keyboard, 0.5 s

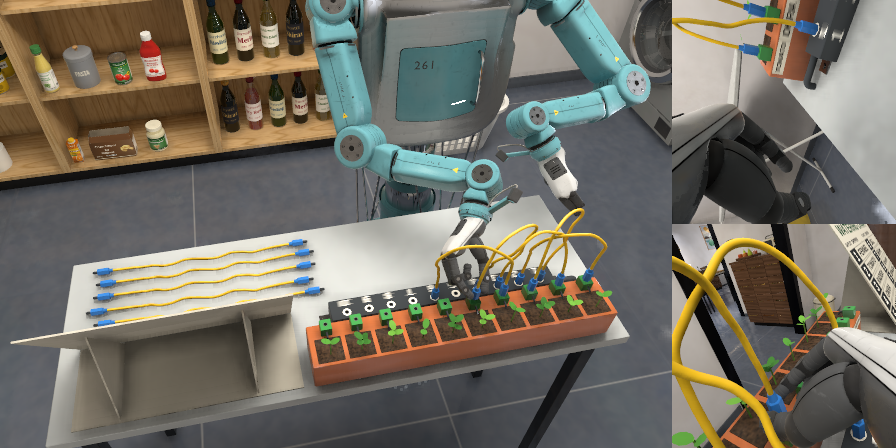R 253 870 652, 31 58 -75, -93 0 -38, 6, tips 15 31 124, 16 61 126, 7 44 74. L 517 902 909, 57 82 7, -17 4 98, 14, tips 15 -26 124, 15 -67 125, 7 -43 74. Base. Camera 987, -1 72 69, 100 1 0

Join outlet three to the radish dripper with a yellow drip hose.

R> x6 thumb 3 27 -11 index 5 -26 -12 middle 0 0 -3
